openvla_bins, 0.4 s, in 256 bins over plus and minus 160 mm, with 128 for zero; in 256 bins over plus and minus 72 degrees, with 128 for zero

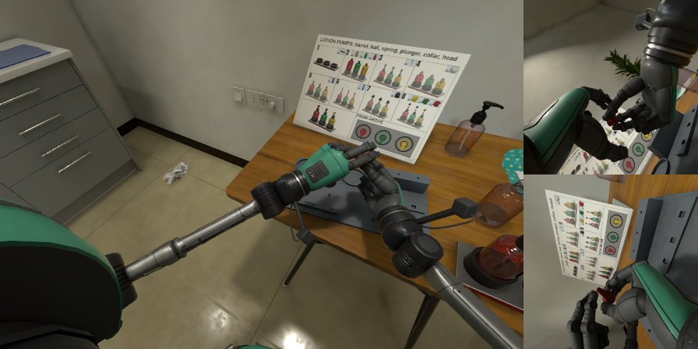R 231 -32 529, -51 -78 35, 62 -6 78, 12, tips 15 32 125, 24 59 125, 6 59 125, -10 42 60, -22 40 54. L 215 -23 529, 76 -18 63, -46 53 71, 80, tips 15 0 124, 23 -96 125, 6 -94 125, -10 -40 66, -22 -39 60. Base. Head 27 39. Camera 1269, -7 -68 -73

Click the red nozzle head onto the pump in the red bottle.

128 128 128 128 128 128 0 128 128 128 128 128 128 128 128 128 128 128 128 128 128 128 105 134 109 128 128 128 213 128 128 128 128 129 127 128 128 128 128 128 128 128 128 128 128 128 128 128 128
